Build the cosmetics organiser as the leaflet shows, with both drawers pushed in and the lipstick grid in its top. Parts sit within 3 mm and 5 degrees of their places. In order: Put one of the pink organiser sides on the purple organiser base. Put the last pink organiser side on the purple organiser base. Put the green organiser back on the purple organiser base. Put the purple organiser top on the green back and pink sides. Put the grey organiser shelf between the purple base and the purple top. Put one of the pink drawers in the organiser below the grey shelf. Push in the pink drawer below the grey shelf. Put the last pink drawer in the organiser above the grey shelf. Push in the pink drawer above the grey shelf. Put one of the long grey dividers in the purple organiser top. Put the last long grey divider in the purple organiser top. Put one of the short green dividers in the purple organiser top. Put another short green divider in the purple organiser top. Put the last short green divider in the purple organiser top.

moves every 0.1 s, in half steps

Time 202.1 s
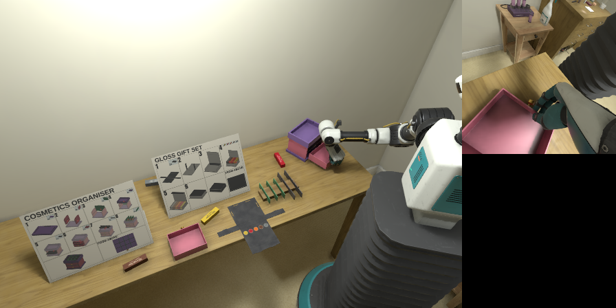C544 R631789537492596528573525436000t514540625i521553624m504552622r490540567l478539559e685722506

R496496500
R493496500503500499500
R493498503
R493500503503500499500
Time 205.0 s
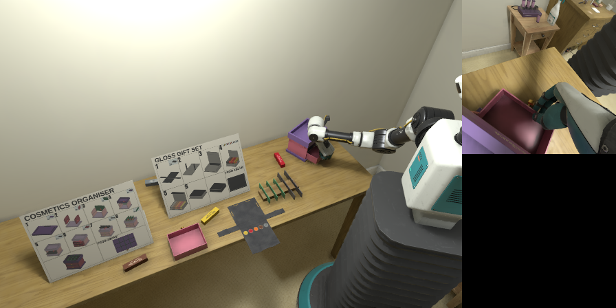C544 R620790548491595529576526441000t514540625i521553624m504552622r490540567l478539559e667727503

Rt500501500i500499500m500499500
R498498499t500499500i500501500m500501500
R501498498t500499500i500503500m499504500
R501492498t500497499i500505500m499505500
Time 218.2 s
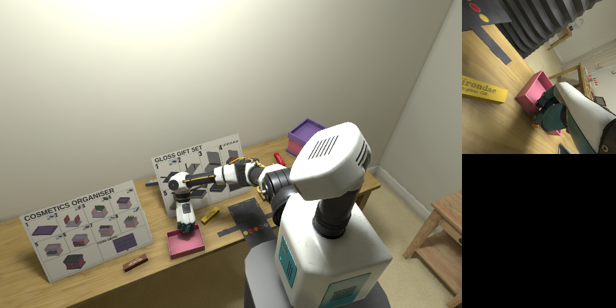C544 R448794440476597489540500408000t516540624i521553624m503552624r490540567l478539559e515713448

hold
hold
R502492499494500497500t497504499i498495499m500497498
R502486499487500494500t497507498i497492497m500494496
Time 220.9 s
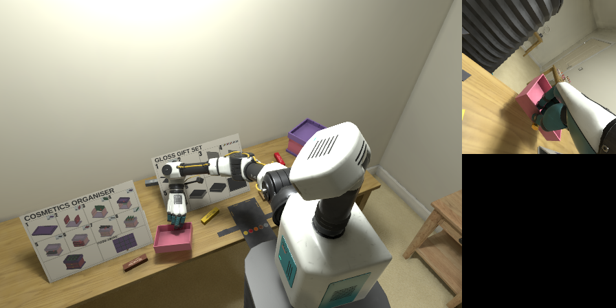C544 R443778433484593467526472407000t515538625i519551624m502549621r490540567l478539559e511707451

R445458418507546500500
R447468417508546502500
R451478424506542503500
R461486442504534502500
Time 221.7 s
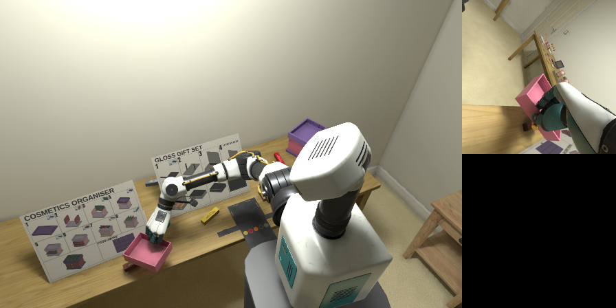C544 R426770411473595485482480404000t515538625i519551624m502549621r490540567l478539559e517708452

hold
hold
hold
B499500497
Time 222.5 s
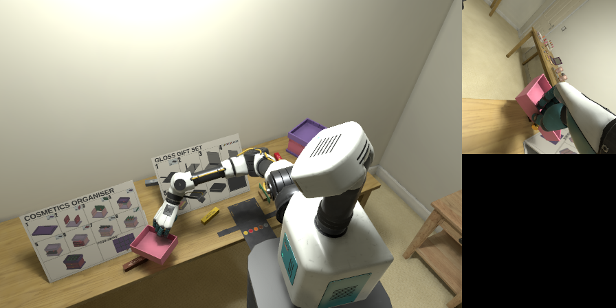C544 R434771421471595488476480405000t515538625i519551624m502549621r490540567l478539559e529707457

B472492441
B468491433
B465491427
B463491423
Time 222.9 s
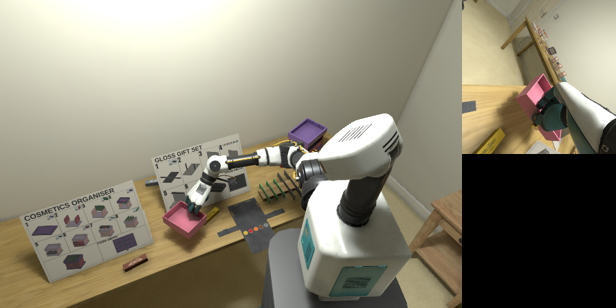C544 R465770449469595493458480412000t515538625i519551624m502549621r490540567l478539559e564707465

B463491423
B463491424
B465491429
B468492434
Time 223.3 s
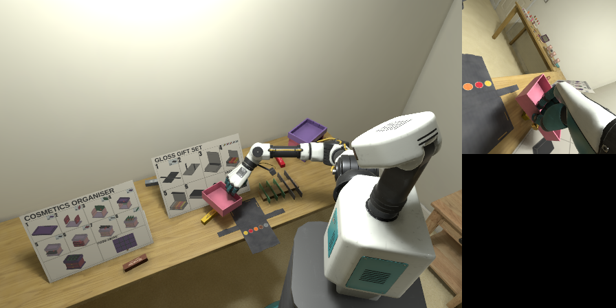C544 R505770471468595500440480423000t515538625i519551624m502549621r490540567l478539559e605707465

B472493442
B478494453
B483495464
B490497477
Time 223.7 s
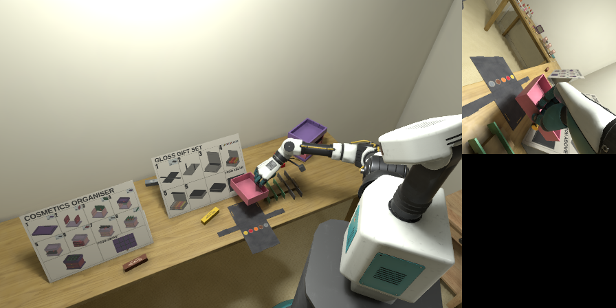C544 R534770481468595505429480433000t515538625i519551624m502549621r490540567l478539559e631708461

B496498490
B499496492
B500491484
B499485470
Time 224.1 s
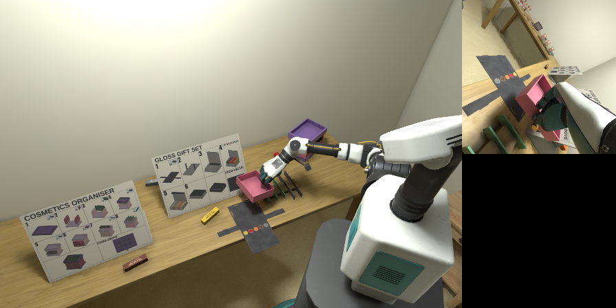C544 R538770483469595506427480435000t515538625i519551624m502549621r490540567l478539559e637708460

B498479458
B497473447
B497468438
B496465430
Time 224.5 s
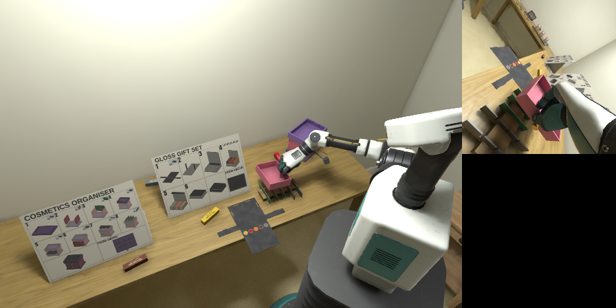C544 R566770501470595511417480447000t515538625i519551624m502549621r490540567l478539559e658707462

B495463425
B495461423
B495461423
B495462423
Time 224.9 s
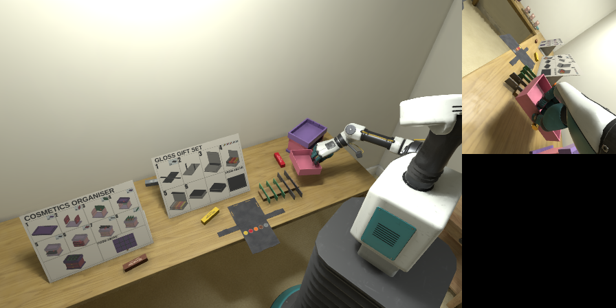C544 R603770515473595516409480464000t515538625i519551624m502549621r490540567l478539559e690707459

B496464426
B496467433
B497470441
B498475451
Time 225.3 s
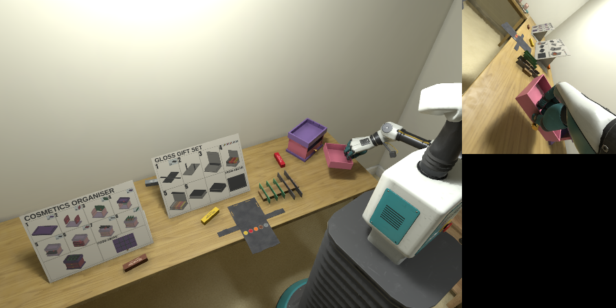C544 R649770523477595522403480486000t515538625i519551624m502549621r490540567l478539559e717707449

B498481462
B499488475
B500494487
hold
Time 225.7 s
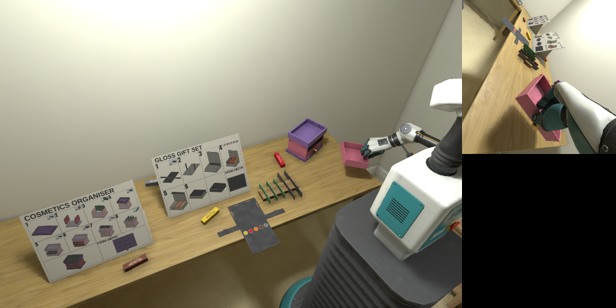C544 R665770523479595524402480494000t515538625i519551624m502549621r490540567l478539559e727707444

hold
hold
hold
hold
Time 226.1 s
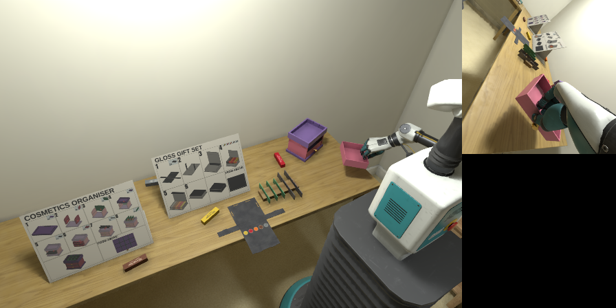C544 R665770523479595524402480494000t515538625i519551624m502549621r490540567l478539559e727707444

hold
hold
hold
R479502506499508498500
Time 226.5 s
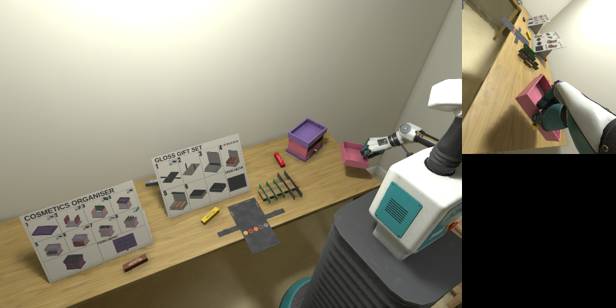C544 R665770523479595524402480494000t515538625i519551624m502549621r490540567l478539559e727707444

R461510516501516496500
R436514523501528496500
R421516529500536494500
R412518532500542492500
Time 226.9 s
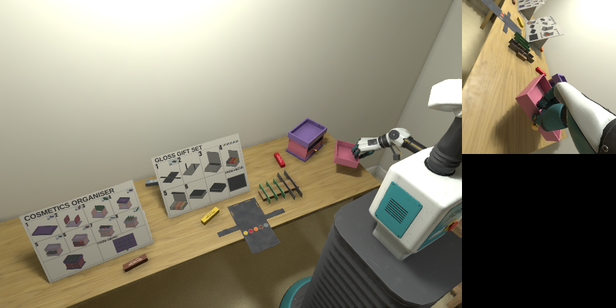C544 R654774527487596526402483512000t515538625i519551624m502549621r490540567l478539559e714722441

R410516533502546491500
R414514527502548491500
R423510523500544492500
R438506516500536492500
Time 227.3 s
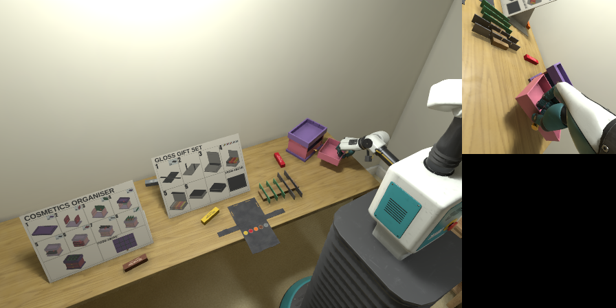C544 R638778534501596527410489542000t515538625i519551624m502549621r490540567l478539559e686738438

R457504509500526494500
R476502503501516498500
R492498500
hold
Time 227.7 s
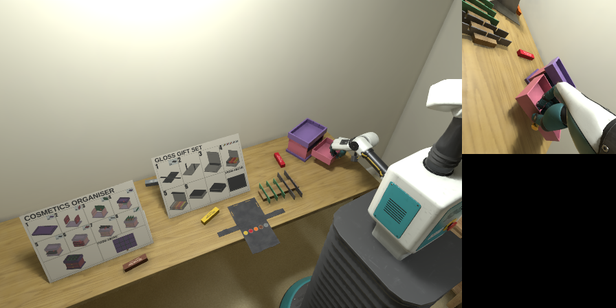C544 R632779535507596526416491553000t515538625i519551624m502549621r490540567l478539559e675740436

R499496498502500499500
hold
R497496497
hold
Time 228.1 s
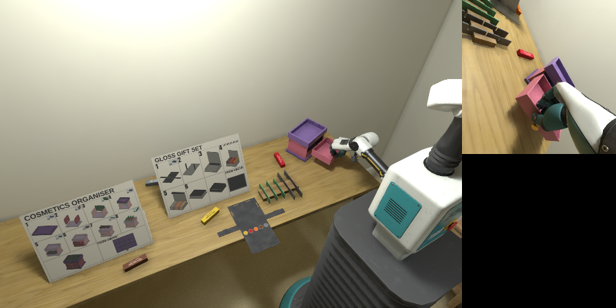C544 R632779535507596527416491553000t515538625i519551624m502549621r490540567l478539559e675740436

hold
hold
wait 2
R500496500
R502496499
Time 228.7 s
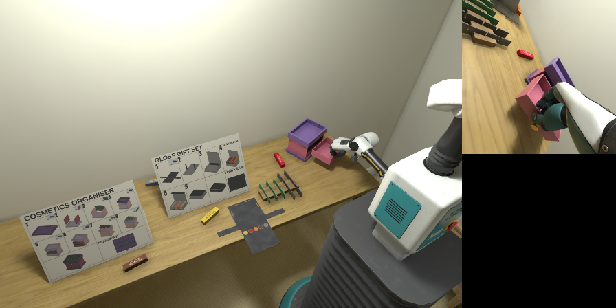C544 R632779535507596527416491553000t515538625i519551624m502549621r490540567l478539559e675740436

hold
hold
hold
R496498501501504498500
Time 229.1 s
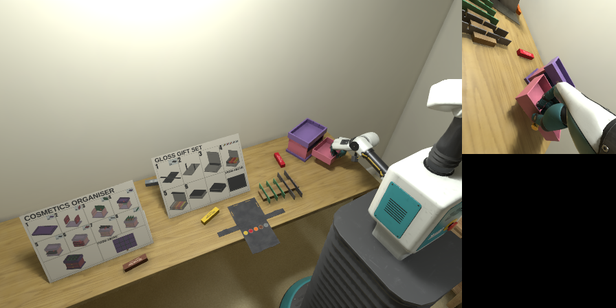C544 R633779535507596527416491553000t515538625i519551624m502549621r490540567l478539559e675740436

R493498504503508495500
R488498510505508494500
R483496513
R486496510502502499500
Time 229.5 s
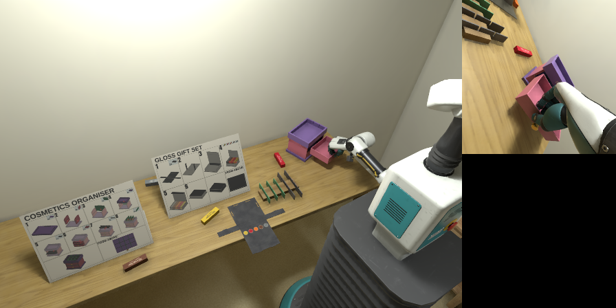C544 R630779538511595528418493557000t515538625i519551624m502549621r490540567l478539559e670740437

hold
R499496498
hold
hold
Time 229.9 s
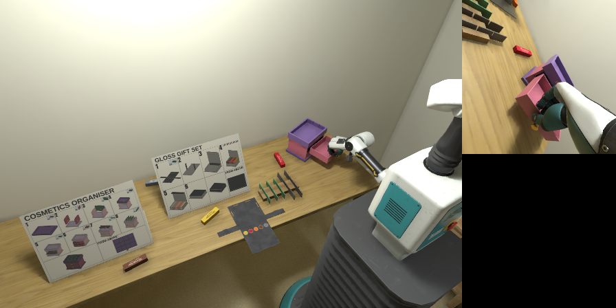C544 R630779538511595528418493557000t515538625i519551624m502549621r490540567l478539559e670740437

hold
hold
R497496497
hold
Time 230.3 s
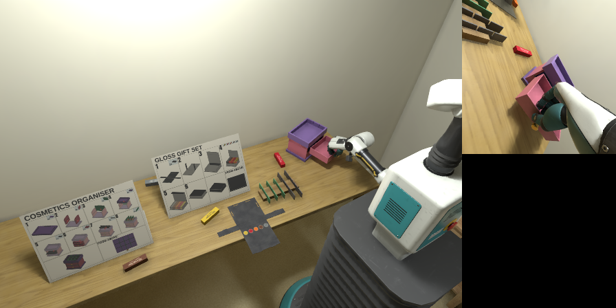C544 R630779538511595528418493557000t515538625i519551624m502549621r490540567l478539559e670740437

hold
hold
R498494499
R494494502500502500500
R493494504
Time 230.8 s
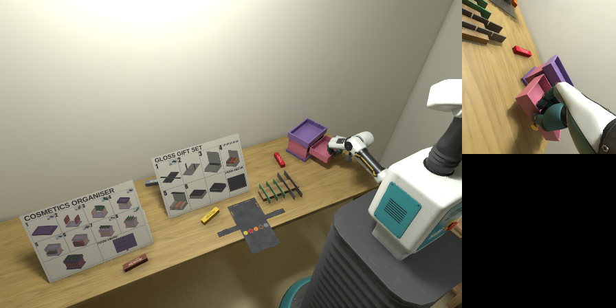C544 R630779539511595528418493557000t515538625i519551624m502549621r490540567l478539559e669740437

R493496504
R495494504
R494490502
R495488504
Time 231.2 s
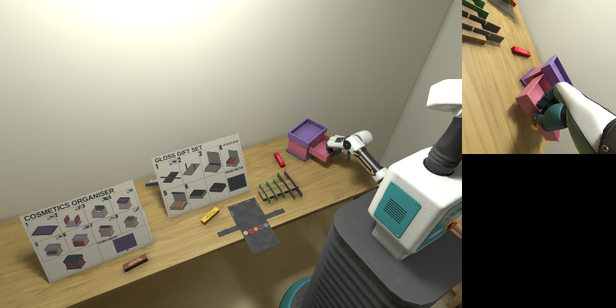C544 R629778539511595528419493558000t515538625i519551624m502549621r490540567l478539559e667740438

R493490504
R490494503
R489496497
R491496497
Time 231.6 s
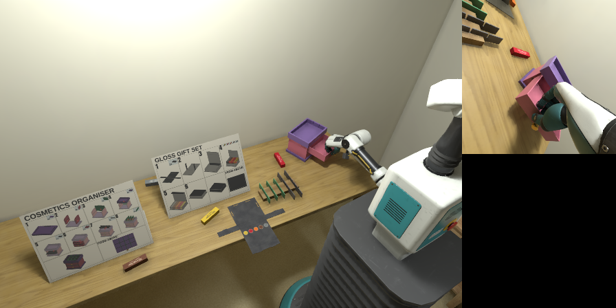C544 R627778540511595528419493558000t515538625i519551624m502549621r490540567l478539559e666740439

R492496500
R493496504
R493496506502498499500
R496498507502496499500
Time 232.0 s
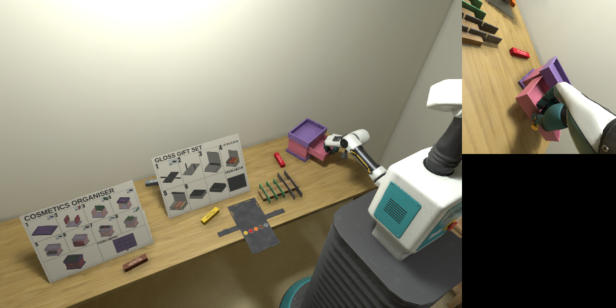C544 R626778541512595528418493557000t515538625i519551624m502549621r490540567l478539559e664739440

R498498509502494501500
R500498506
R499496502500498500500
R499496498
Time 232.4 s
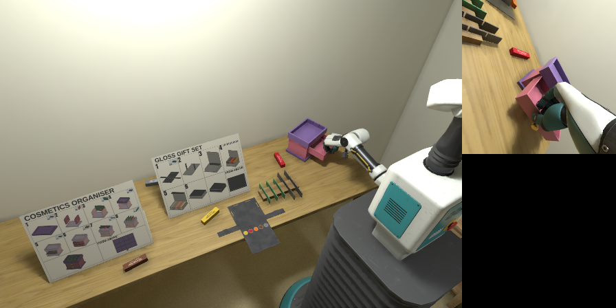C544 R626778543510595529417493555000t515538625i519551624m502549621r490540567l478539559e665739442

hold
hold
R485496513
R471498527500498500500
R464496534
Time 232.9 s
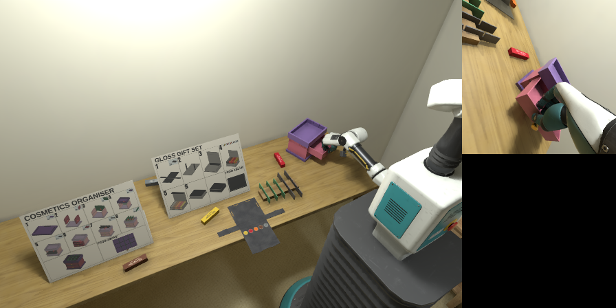C544 R623778546510595528416493554000t515538625i519551624m502549621r490540567l478539559e662737445

R469498528500498500500
R482498516502498499500
R492496502
hold
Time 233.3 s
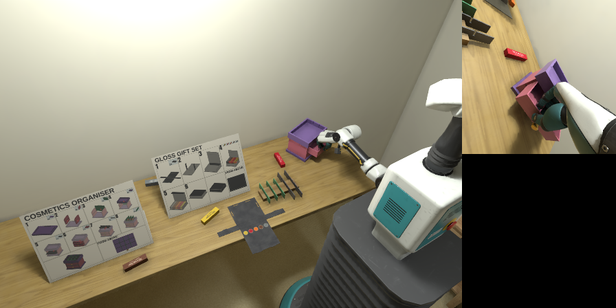C544 R619779550510595529416493553000t515538625i519551624m502549621r490540567l478539559e657735449

hold
hold
R498498499t499503499i501499499m500501500
Rt500501500i500499500m500499500
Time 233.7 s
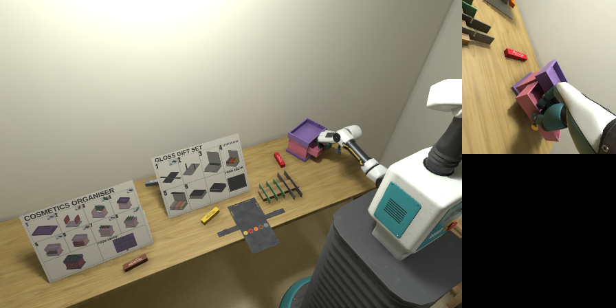C544 R619779550510595529416493553000t515538625i519552624m502549621r490540567l478539559e657735449

R498494499t500498500i499502500m499502500
R499490498t500496500i499503500m499503500
R499474498t500494499i500507500m500508501
R503460497501500504500i502507501m501509503
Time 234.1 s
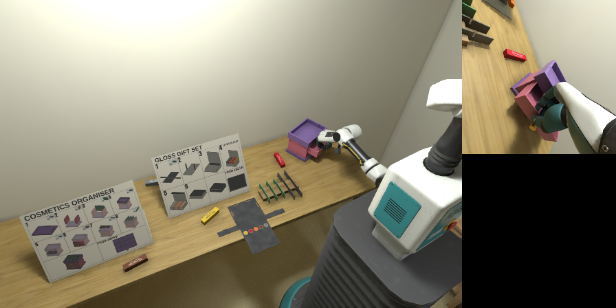C544 R619777550510595529416493553007t515533625i519556624m501554622r490540567l478539559e657735449

R516464491502504514500t500498500m503507503
R531480485502506527500i503503501m503504502
R540492480504508534500m503502501
R542496479505508538500i503501501
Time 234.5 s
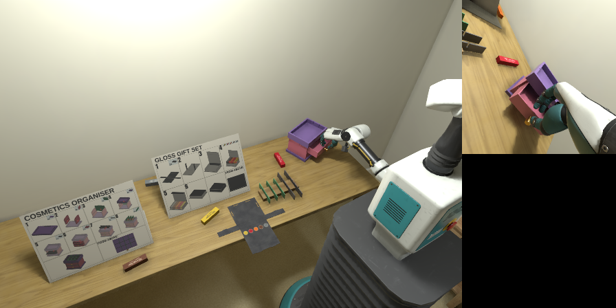C544 R623772548496595531420479556015t515531625i522562625m505561625r490540567l478539559e669737445

R537498479505508538500i502501500
R536496481503508539500
R534498480502508537500
R534504480504506534500m500501500
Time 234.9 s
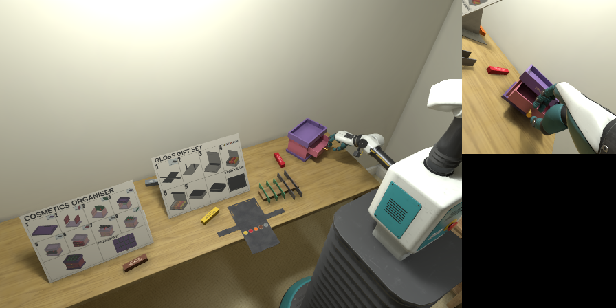C544 R630772545475591534431459559016t515531625i524562625m506562625r490540567l478539559e686737439

R523526487503504524500
R510548497501502512500
R488548510501502504500
R473532521
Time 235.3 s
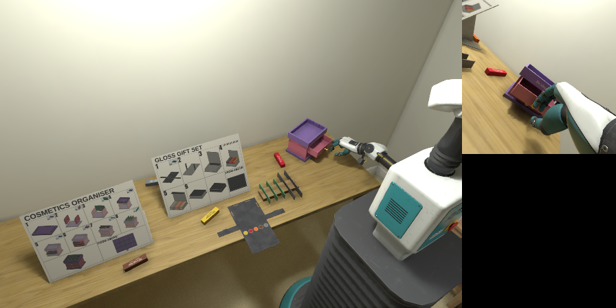C544 R633780544463586536439448560016t515531625i524563625m506562625r490540567l478539559e689737438

R462514532
R456502540
R457498540
R464498534
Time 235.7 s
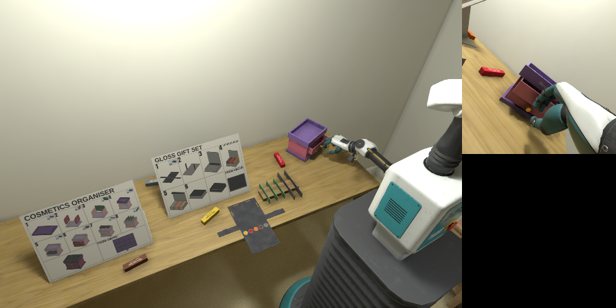C544 R625782551463586536439448560016t515531625i524562625m506562625r490540567l478539559e678736445

R474496524
R482496516
R490496507
hold
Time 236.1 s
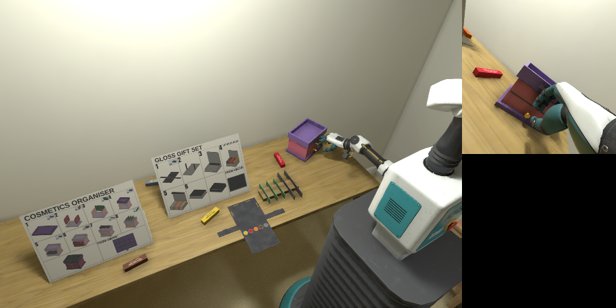C544 R621782556463586536439449560016t515531625i524562625m506562625r490540567l478539559e673735449

hold
Rm501500501
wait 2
R511492482t500501500i500499500m500499500
R520486467499496498500
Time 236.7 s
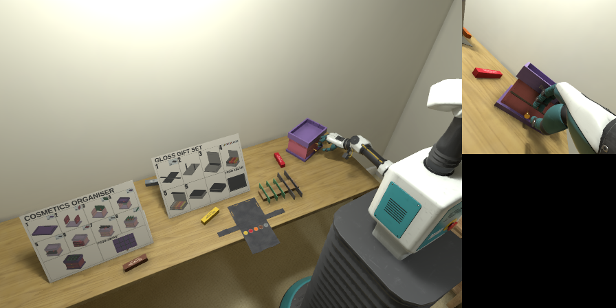C544 R621782555463586536439448560016t515531625i524562625m507562626r490540567l478539559e674735448

R505480455495484489500
R480474447488472481500
R457472440485464471500
R446474437487460469500
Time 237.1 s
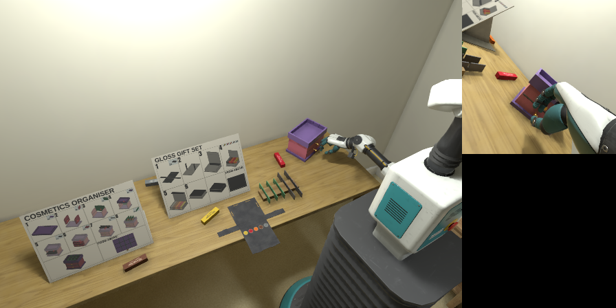C544 R619778544470592525424461552014t515532625i524561625m507561625r490540567l478539559e676737445

R443480442487462469500
R449488448487466470500
R462494461489476478500
R473498472492484486500
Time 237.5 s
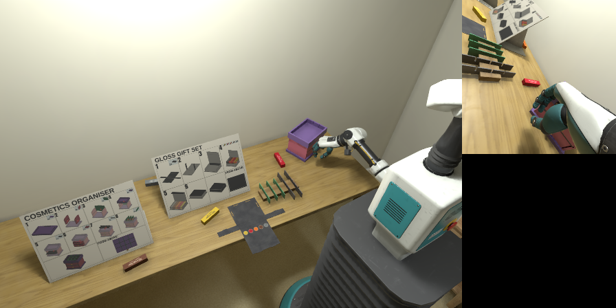C544 R610776533484598512408481535014t515532625i524561625m507561625r490540567l478539559e665737446

R487498485496492493500
R496498493499496496500
hold
hold
